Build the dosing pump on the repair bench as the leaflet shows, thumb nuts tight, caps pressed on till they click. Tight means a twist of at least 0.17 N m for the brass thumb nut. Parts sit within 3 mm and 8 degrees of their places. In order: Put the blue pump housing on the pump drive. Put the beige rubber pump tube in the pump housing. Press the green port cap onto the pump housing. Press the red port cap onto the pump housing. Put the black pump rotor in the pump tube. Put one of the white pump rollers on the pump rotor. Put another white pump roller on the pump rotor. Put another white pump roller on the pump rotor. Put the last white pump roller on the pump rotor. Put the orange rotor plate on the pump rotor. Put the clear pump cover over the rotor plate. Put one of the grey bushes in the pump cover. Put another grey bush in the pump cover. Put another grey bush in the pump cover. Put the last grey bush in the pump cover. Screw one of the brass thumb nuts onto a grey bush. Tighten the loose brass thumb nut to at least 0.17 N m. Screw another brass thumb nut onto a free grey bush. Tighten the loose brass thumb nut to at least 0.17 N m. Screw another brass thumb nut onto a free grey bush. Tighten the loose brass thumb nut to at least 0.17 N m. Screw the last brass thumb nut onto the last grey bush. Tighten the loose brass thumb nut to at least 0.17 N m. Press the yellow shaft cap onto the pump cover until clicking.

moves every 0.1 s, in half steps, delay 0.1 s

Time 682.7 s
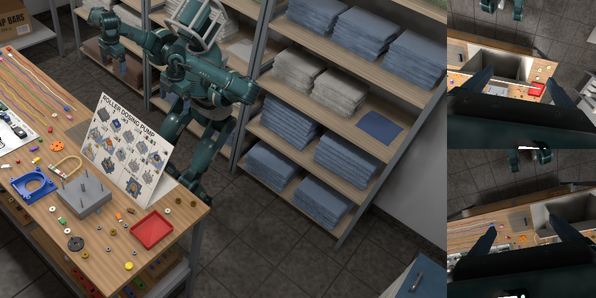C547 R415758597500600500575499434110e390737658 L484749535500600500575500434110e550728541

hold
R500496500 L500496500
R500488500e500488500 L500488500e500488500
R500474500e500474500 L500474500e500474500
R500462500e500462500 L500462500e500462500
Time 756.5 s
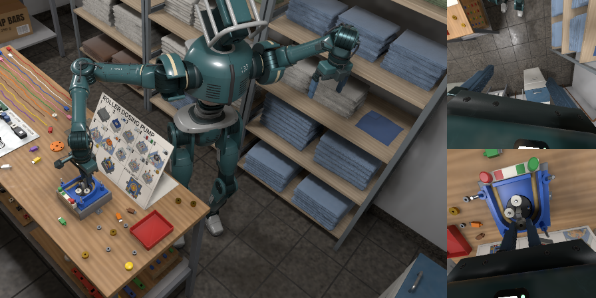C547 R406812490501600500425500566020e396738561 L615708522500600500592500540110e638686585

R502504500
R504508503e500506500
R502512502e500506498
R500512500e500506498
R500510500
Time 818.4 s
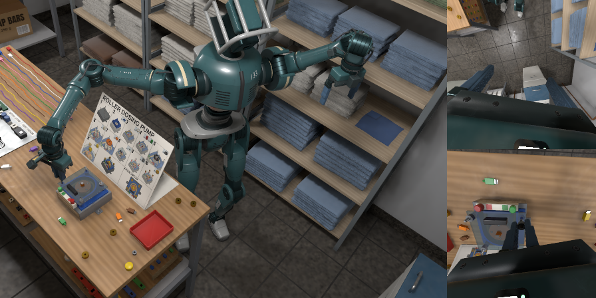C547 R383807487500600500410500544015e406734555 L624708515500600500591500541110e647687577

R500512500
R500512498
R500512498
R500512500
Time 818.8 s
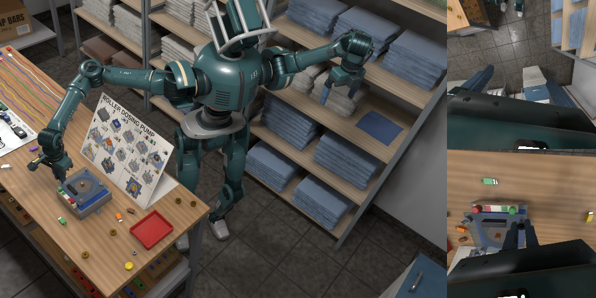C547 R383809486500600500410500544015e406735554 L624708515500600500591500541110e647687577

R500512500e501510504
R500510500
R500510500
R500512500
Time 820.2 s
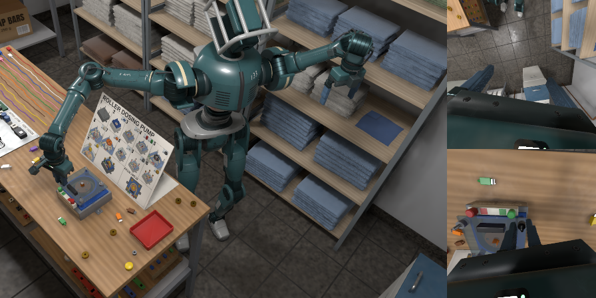C547 R383814486500600500410500544024e405736554 L624708515500600500591500541110e647687577

R502490500
R507458495500498500500
R522434483500494500500
R556436459500486500500e500490486
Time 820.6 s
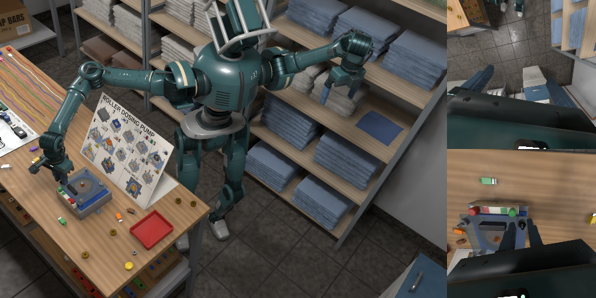C547 R384808486500600500410500543024e406734554 L624708515500600500591500541110e647687577

R585454436500480500508e499498462
R599476422500474500500e498502441
R603494421500472500500e501500430
R605508423500470498500e506502420
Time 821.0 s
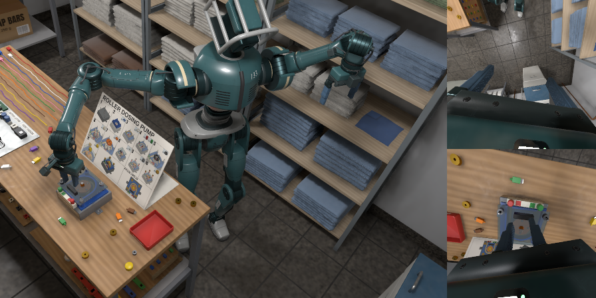C547 R401800472500600500404500529032e405734544 L624708515500600500591500541110e647687577

R603514423500468498500e511502415
R603522423500468500500e516504409
R601526422500468500500
R601530424500468500500
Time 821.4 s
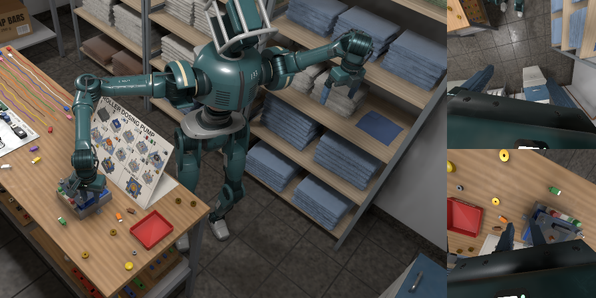C547 R422803456500600500400500507032e409735525 L624708515500600500591500541110e647687577

R598536426500468500500
R598542428498468500500
R594550428498470498500
R592560431500474498500
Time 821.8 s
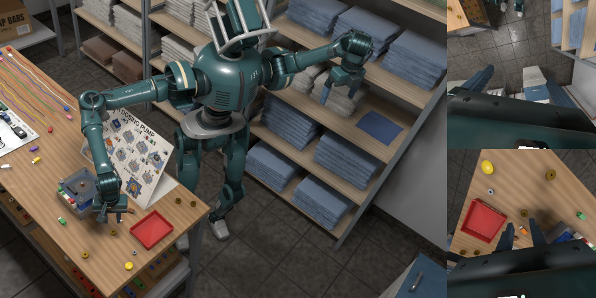C547 R443811440500600500401500483032e419737505 L624708515500600500591500541110e647687577

R580566440500478500500e567518420
R558566457498484500500e556518441
R531558476498490500500
R511534491
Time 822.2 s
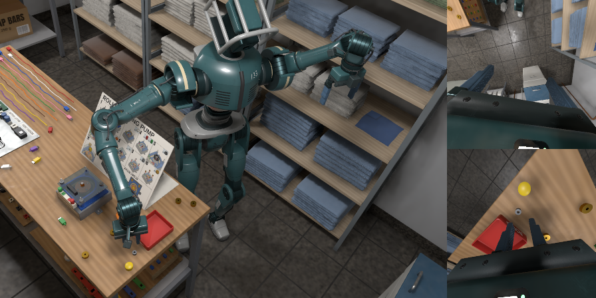C547 R458825429500600501405500469032e431741491 L624708515500600500591500541110e647687577

R502510498498498500500
hold
hold
R498518498
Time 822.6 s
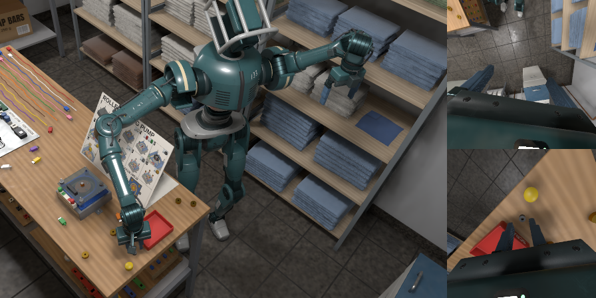C547 R458827429500600500405500468032e431742491 L624708515500600500591500541110e647687577

R496536497
R496542499
R500534500
R500520502
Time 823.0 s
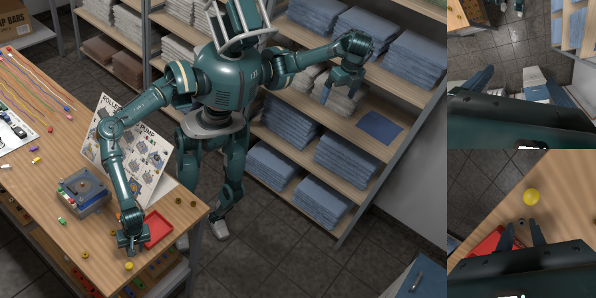C547 R458834428500600500405500468032e433745489 L624708515500600500591500541110e647687577

hold
hold
R500500500500500500476
hold
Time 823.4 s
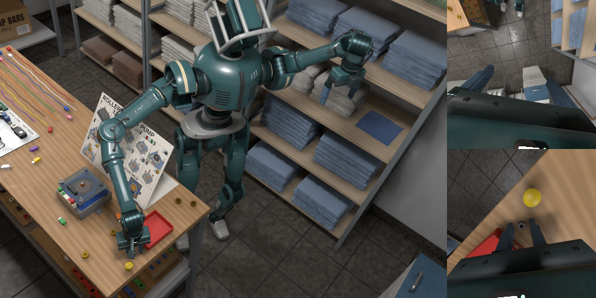C547 R458835429500600500405500468032e434745489 L624708515500600500591500541110e647687577

hold
hold
hold
hold
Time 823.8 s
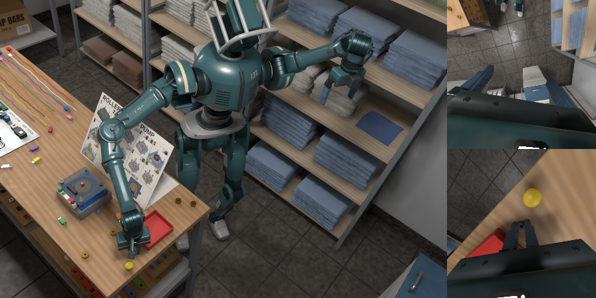C547 R458836428500600500405500468014e434745489 L624708515500600500591500541110e647687577

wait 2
R486476516500502500500
R471450537500506500500
R452436560500510500500
R442438577500514500500
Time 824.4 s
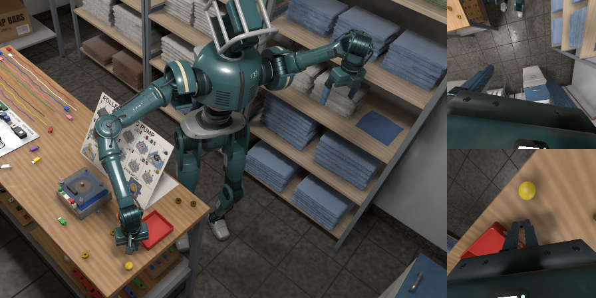C547 R454829433500600499404500471014e425740497 L624708515500600501591500541110e647687577

R435442584500518500500
R432446586502518500500
R432448588502520500500
R432450590502522500500e453486611
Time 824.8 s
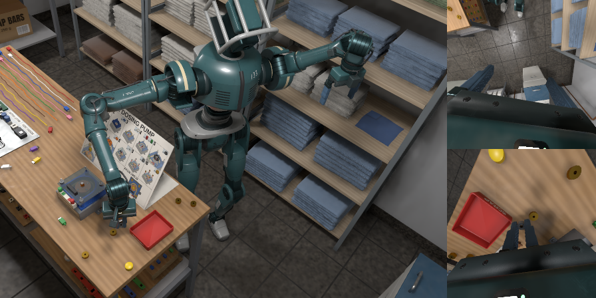C547 R441817451500600499402500482014e411735518 L624708515500600501591500541110e647687577

R430452590502522498500e463490614
R430456592502520498500e475490614
R430460592502520500500e483490617
R427462593502522500500
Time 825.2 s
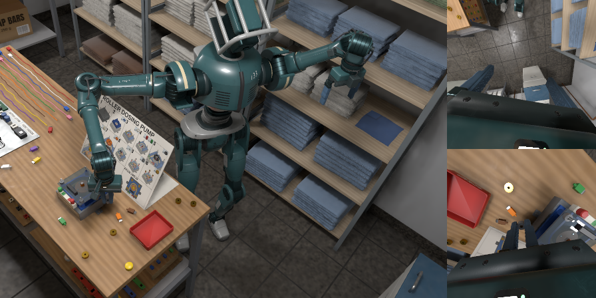C547 R426807470500600499400500498014e406732542 L624708515500600501591500541110e647687577

R427466593500522500500
R427472593500518500500e510488606
R429480594502516500500e517490601
R432494590502516500500e521492587
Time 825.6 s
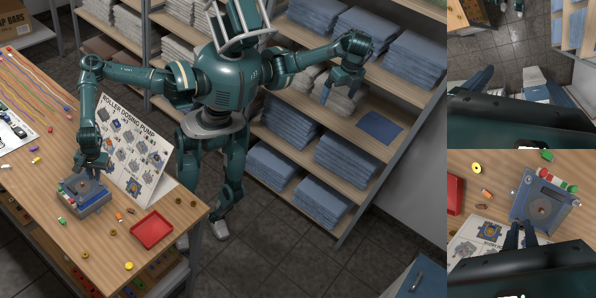C547 R411800490500600499401500512014e407730565 L624708515500600500591500541110e647687577

R444516571502512500500e518496563
R464532546500508500500e511500536
R483528520e504504513
hold
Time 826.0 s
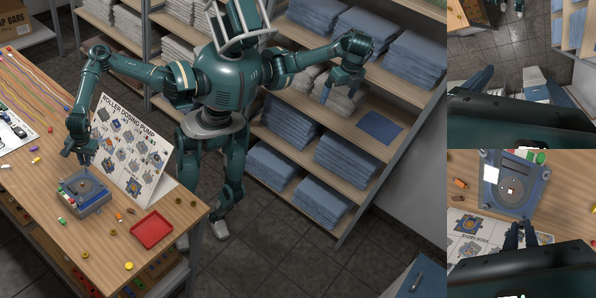C547 R402804503501600500402501520014e410730574 L624708515500600500591500541110e647687577

R500500500
hold
R500500500
R500504500
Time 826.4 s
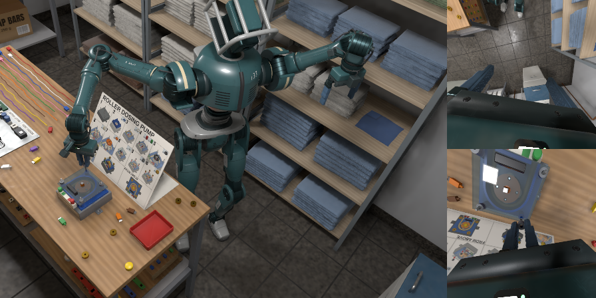C547 R401805503500600500402500520014e410730574 L624708515500600500591500541110e647687577

R502508500
R502512500
R502512500
R500512500
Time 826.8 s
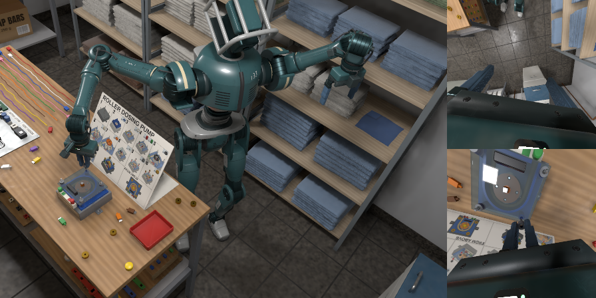C547 R402807503500600500402500520014e410730574 L624708515500600500591500541110e647687577

R500512500
R500512500
R500512500
R500510500
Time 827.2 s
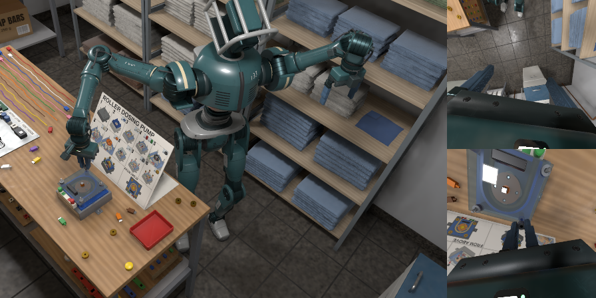C547 R402809503500600500402500520014e410731573 L624708515500600500591500541110e647687577

R500512500
R500512500
R500512500
R500510500
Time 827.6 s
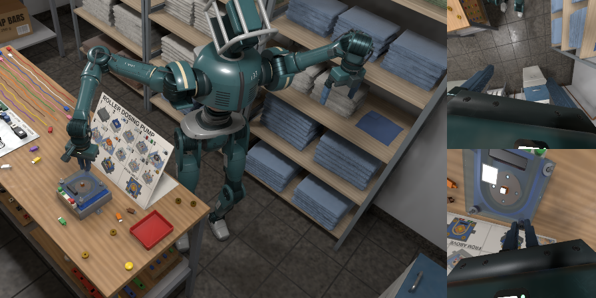C547 R402811503500600500402500520014e409731573 L624708515500600500591500541110e647687577

R500512500
R500510500e500512502
Re500510500
hold
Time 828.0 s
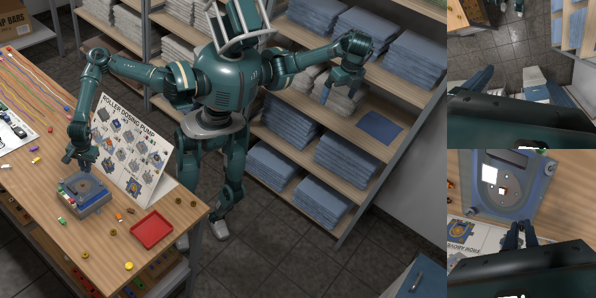C547 R402814503500600500402500520014e409733573 L624708515500600500591500541110e647687577

hold
R500498500500500500514
R500500500500500500510
hold
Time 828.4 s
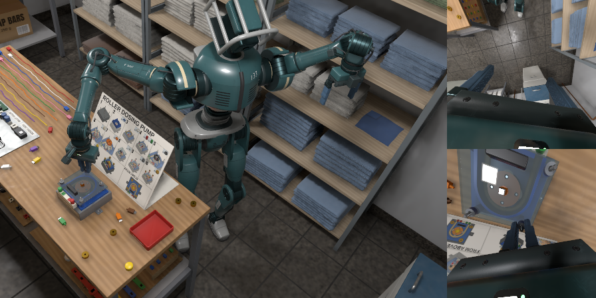C547 R402813503500600500402500520019e409732573 L624708515500600500591500541110e647687577

R500500500
hold
R503478496500498500500
R505444491500496500517
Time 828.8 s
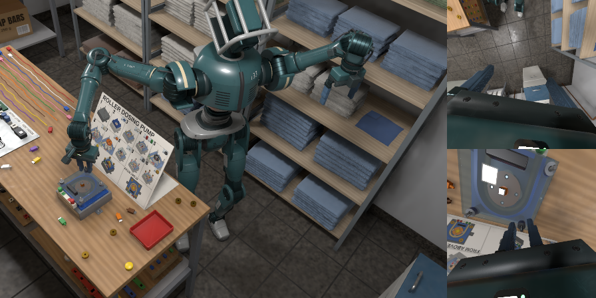C547 R402812503500600500402500519024e409732573 L624708515500600500591500541110e647687577

R523430467500486500500
R543440431500476500500e485494446
R561468403500468500500e479508415
R567494392500462500500e480514390
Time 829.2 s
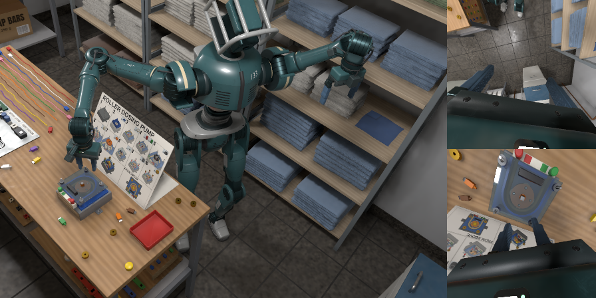C547 R409800491500600500400500504041e407730563 L624708515500600500591500541110e647687577

R569516392500458500500e487514381
R567528392500456500500e496512378
R566542398500456500500
R564550399500458500500
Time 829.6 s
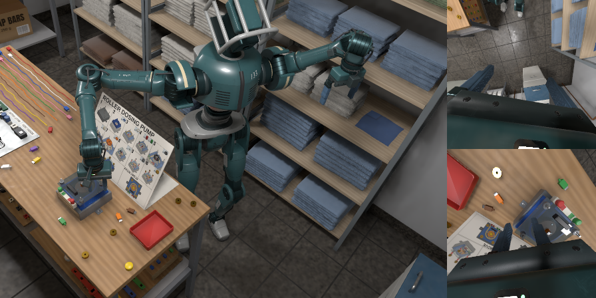C547 R423805468500600500404500473041e406733538 L624708515500600500591500541110e647687577

R559564407500460500500
R554576412498462500500
R543580433498470500500
R526574457498480500500
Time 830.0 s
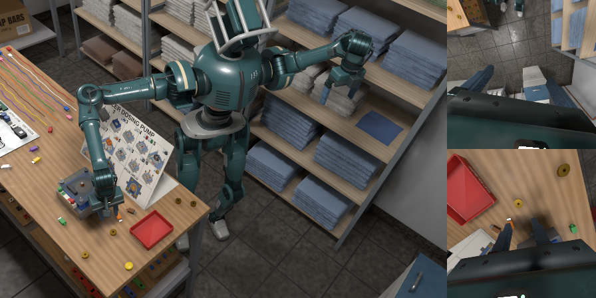C547 R435820450500600501414500449041e413736515 L624708515500600500591500541110e647687577

R511554481498490500500
R503524494498496500500
R500504500
hold
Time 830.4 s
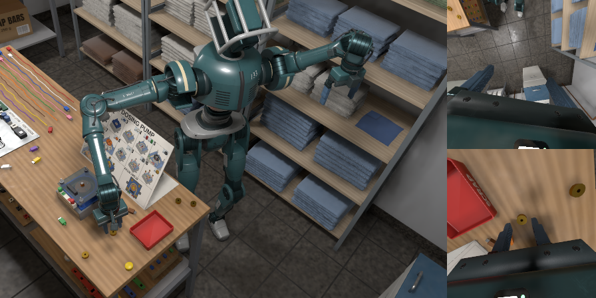C547 R436827448500600500417500445041e415737510 L624708515500600500591500541110e647687577

hold
R498512500
R498532502
R499542504
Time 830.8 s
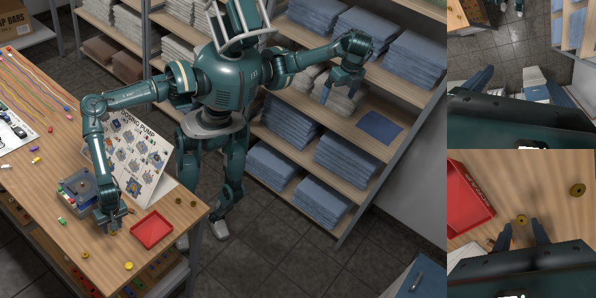C547 R436830448500600500417500445041e416738509 L624708515500600500591500541110e647687577

R500540502
R500526500
hold
hold
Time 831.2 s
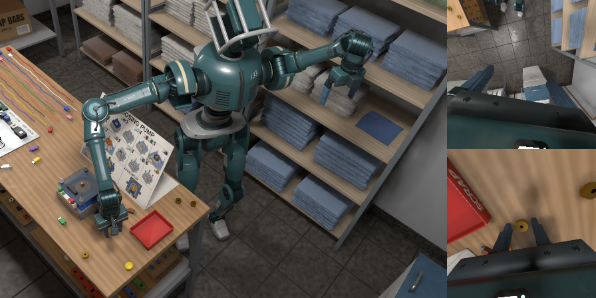C547 R436835448500600500417500445041e417739507 L624708515500600500591500541110e647687577

R500500500500500500473
hold
hold
hold
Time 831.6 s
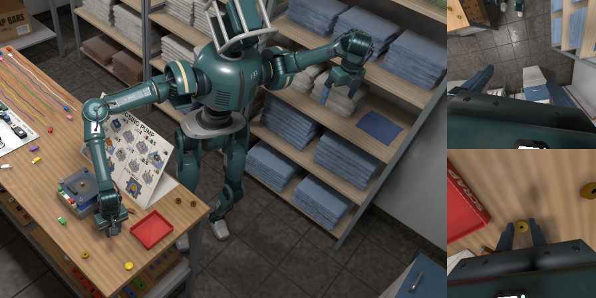C547 R436835448500600500417500445025e417739507 L624708515500600500591500541110e647687577

hold
hold
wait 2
R496460503500496500500
R487422508500488500500
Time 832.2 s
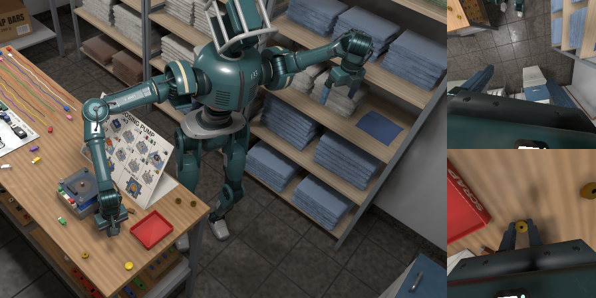C547 R436835448500600500417500445023e416738508 L624708515500600500591500541110e647687577

R465400524500476500500
R442400541502464500500
R422408554502454500500e461486596
R413422561500446500500e469492597
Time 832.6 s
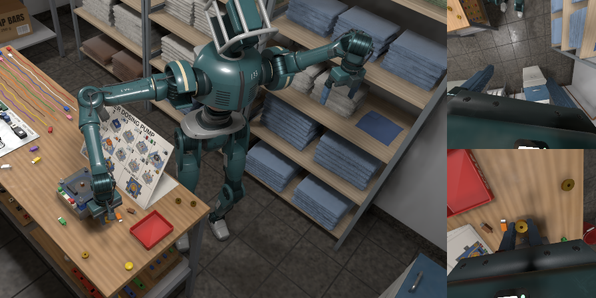C547 R427815454500600500429500429023e409734524 L624708515500600501591500541110e647687577

R407436566500442500500e477496596
R402444570502442500500e484496589
R400454572502444500500
R398464573502444500500
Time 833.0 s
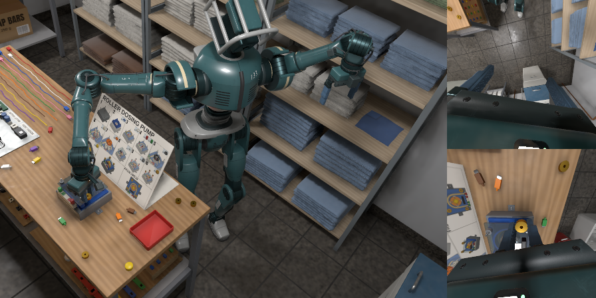C547 R408802468500600499464499407023e405733544 L624708515500600500591500541110e647686577

R395482575502448500500
R398498573502452500500e503498557
R422526554500464500500e502508534
R451544534500476500500e500514514
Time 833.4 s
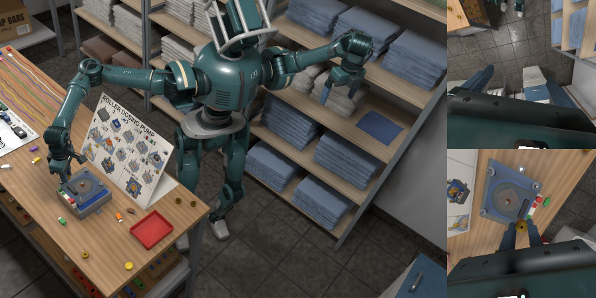C547 R387799484500600500498500400023e406732555 L624708515500600501591500541110e647687577

R478534513500488502500
R493514505
hold
hold
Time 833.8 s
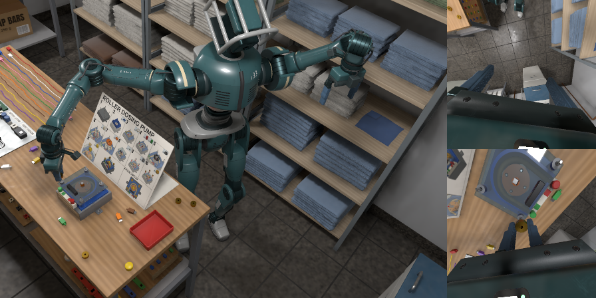C547 R383805486500600500506500400023e406733555 L624708515500600501591500541110e647687577

hold
R502504500
R502508500
R502510500
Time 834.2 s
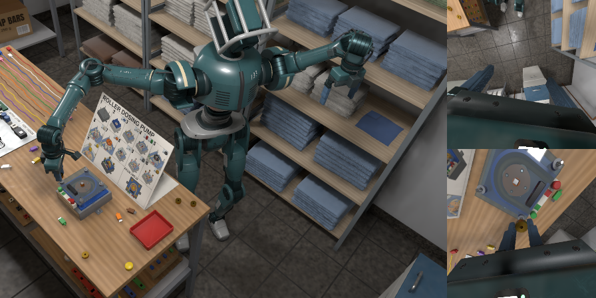C547 R383806487500600500506500400023e406733555 L624708515500600500591500541110e647687577

R500510500
R500510500
R500512500
R500512500
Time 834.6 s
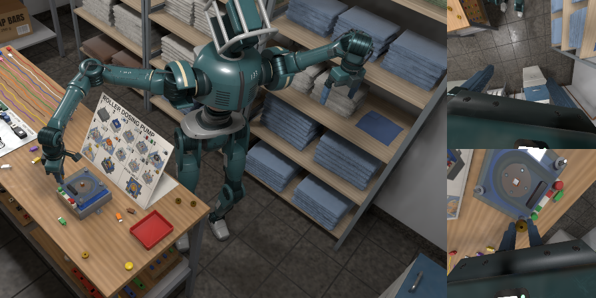C547 R383808487500600500506500400023e406734555 L624708515500600500591500541110e647687577

R500512500
R500510500
R500506500
hold
